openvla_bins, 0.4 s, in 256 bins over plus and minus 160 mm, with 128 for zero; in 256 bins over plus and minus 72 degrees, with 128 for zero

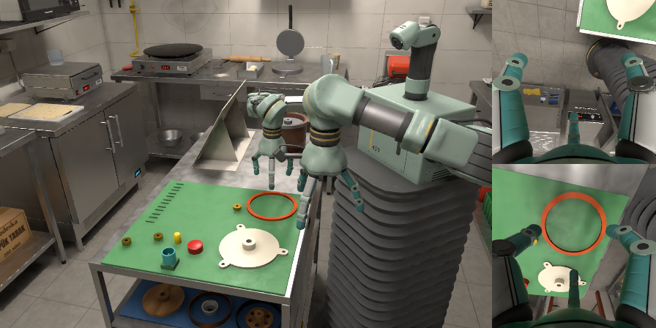R 88 41 1337, 3 88 47, 82 25 -52, 107, tips 0 -62 147, 53 31 146, -53 31 147. L 160 87 856, 3 89 46, -39 -42 82, 142, tips 0 82 147, 71 -41 147, -71 -41 147. Base. Camera 779, -3 -89 -46

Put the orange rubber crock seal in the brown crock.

129 149 136 128 128 128 193 128 128 128 128 128 128 128 128 128 128 128 128 128 128 128 255 128 128 128 128 128 128 128 128 128 128 128 128
